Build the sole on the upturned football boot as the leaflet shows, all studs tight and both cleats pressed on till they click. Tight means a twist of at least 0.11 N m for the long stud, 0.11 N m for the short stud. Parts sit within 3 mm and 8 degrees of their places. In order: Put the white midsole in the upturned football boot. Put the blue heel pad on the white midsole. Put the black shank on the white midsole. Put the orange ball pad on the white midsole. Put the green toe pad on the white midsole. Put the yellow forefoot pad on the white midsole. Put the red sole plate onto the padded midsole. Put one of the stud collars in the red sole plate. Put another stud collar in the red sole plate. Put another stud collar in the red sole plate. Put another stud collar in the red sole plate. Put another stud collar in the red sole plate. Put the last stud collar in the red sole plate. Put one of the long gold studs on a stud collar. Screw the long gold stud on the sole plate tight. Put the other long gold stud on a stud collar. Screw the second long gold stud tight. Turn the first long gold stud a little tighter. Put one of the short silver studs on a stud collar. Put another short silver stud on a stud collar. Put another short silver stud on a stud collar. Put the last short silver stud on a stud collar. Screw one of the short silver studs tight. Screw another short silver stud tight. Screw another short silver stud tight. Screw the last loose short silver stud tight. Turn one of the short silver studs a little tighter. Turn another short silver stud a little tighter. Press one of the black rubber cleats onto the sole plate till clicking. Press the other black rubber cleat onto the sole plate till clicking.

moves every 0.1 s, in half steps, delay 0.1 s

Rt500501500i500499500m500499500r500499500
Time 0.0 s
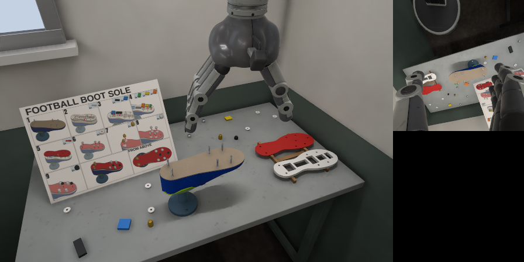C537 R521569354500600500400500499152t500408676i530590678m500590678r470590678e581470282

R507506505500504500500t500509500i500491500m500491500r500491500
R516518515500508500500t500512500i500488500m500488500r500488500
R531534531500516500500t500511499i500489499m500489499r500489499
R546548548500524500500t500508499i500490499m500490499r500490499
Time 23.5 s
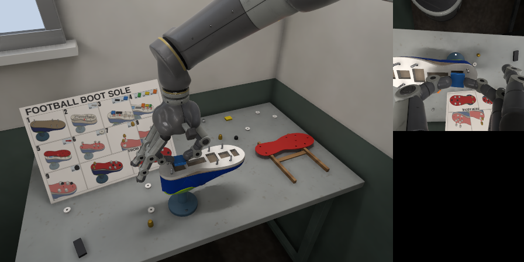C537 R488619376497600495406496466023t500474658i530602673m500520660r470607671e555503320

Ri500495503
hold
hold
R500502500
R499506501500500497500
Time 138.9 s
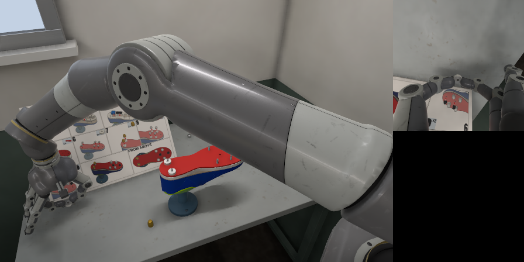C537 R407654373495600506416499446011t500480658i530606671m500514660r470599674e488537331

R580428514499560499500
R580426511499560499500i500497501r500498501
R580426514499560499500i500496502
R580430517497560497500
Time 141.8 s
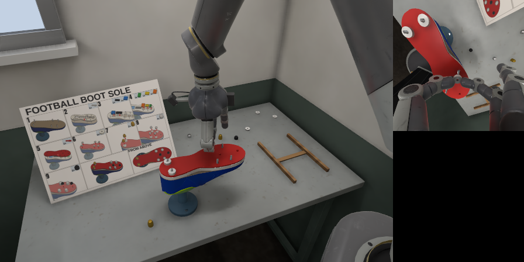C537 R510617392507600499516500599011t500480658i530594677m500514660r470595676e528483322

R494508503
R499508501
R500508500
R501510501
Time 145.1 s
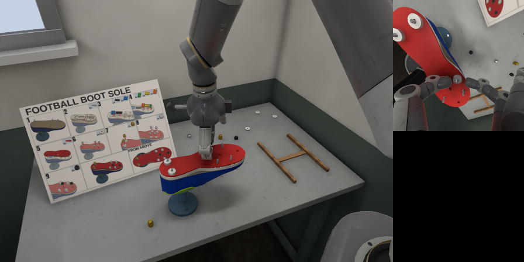C537 R509623393507600499516500599027t500474658i530625657m500524660r470623658e525486325

R514472525501506501500
R527474551501524504500
R542482573501540504500
R549490585501548504500
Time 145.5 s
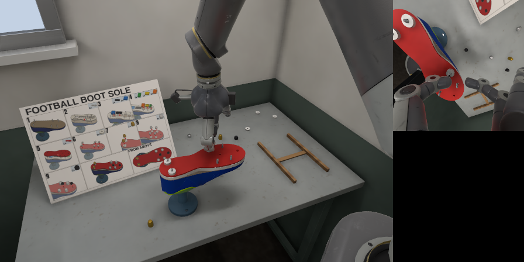C537 R513618399506600499524500597027t500474658i530625657m500524660r470624657e527486326

R552496588503552506500
R552504591504552507500
R551514589505552506500
R548526586507552505500
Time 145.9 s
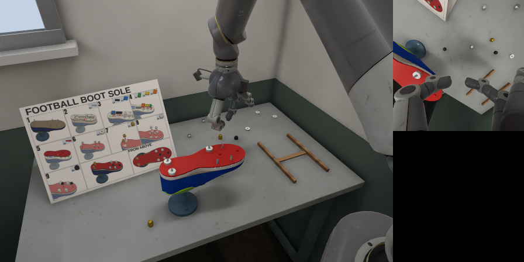C537 R524617418501600499559500581027t500474658i530625657m500524660r470624657e529493337

R545536583507552505500
R543544580507552505500
R544552579508552503500
R541556576508552503500
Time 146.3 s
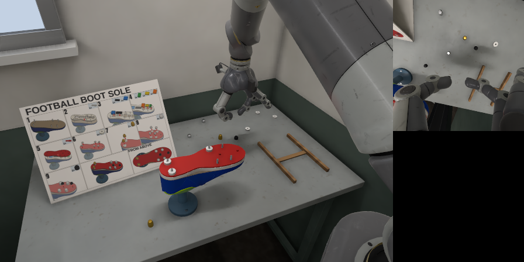C537 R534625437498600502586500551027t500474658i530625657m500524660r470624657e529505350

R542560573508552500500
R539564570508552500500
R538566566510552502500
R539566564510552499500
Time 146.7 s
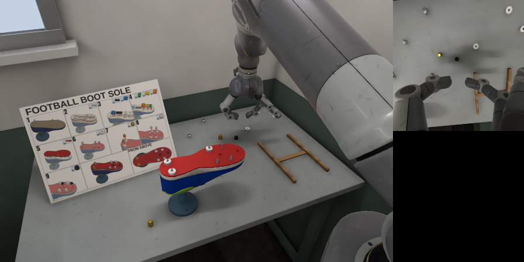C537 R543638453499600506599500513027t500474658i530625657m500524660r470624657e530523362

R536564564510548499500
R527558557510542499500
R522546545507534499500
R514530530504520499500
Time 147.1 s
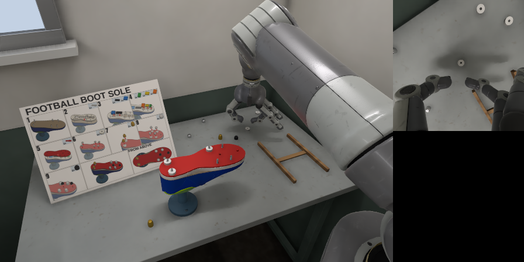C537 R551652467503599511597500477027t500474658i530625657m500524660r470624657e533542371

R506518516504508499500
R504506507
R500500503503502500500
R500498500
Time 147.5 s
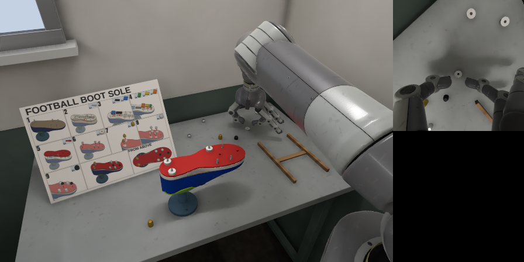C537 R553656471505599513595499467027t500474658i530625657m500524660r470624657e536549373

hold
hold
hold
R501512501
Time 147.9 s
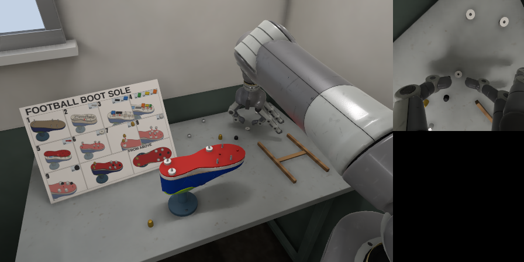C537 R553656471505599513594500467027t500474658i530625657m500524660r470624657e535548373

R503522503
R503530503
R501532501500498500500
R500526500
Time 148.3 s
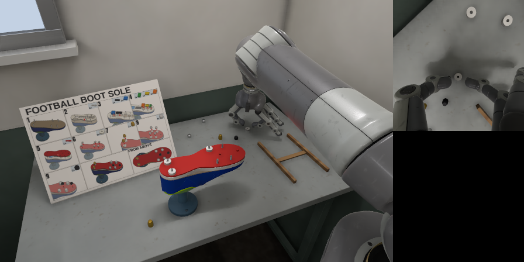C537 R553660472505599513594500467027t500474658i530625657m500524660r470624657e536552373

R500514500
R500506500
hold
hold
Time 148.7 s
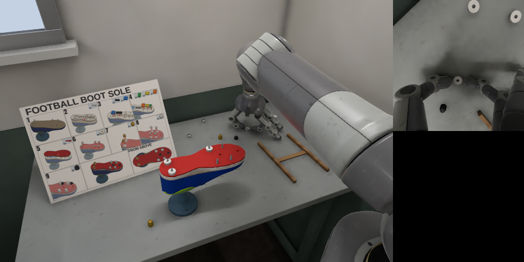C537 R553664472505599513595500467027t500474658i530625657m500524660r470624657e537555374

hold
Rt500505500m500495500
hold
Rt500505500m500495500
Rt500504500m500495500
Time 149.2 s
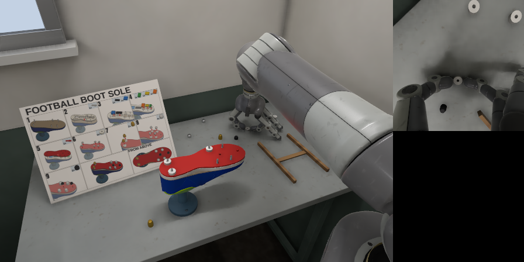C537 R553664472505599513595500467019t500477658i530625657m500520660r470624657e537555374

Rt500503500m500495500
Rt500503500m500495500
Rt500499499m500499499
Rt500501498i500498502m500497498r500497503
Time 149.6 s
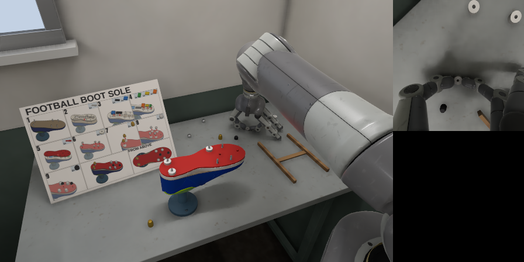C537 R553664472505599513595500467013t500480659i530625657m500516661r470624657e537555374

Rt500502498i500494505m500496497r500493506
Rt500503498i500492507m500495498
Rt500503499i500492506m500496499r500492506
Ri500493506r500492506
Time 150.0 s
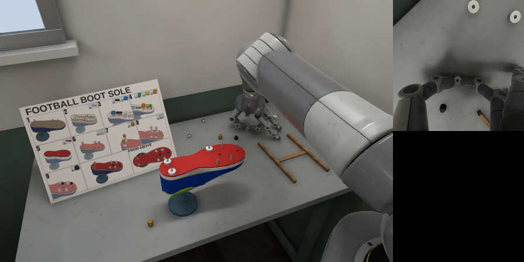C537 R553664472505599513595500467011t500480657i530619662m500514659r470621661e537555374

Rt500504499i500493505m500496499r500492506
Ri500492505m500495498r500492506
Ri500493505
R497494500i500493505r500492506
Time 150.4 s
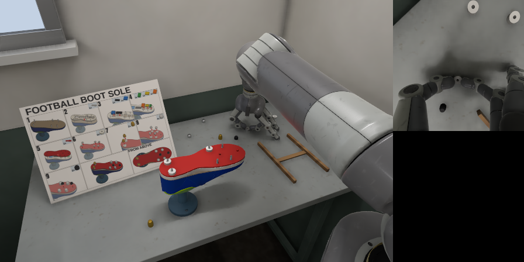C537 R554664472505599513595499468011t500480658i530609669m500514660r470618662e537555374

R497482500t500504498i500493504
R492464485i500499501r500492505
R484450461r500492505
R475442439500496500500i500500499r500492505
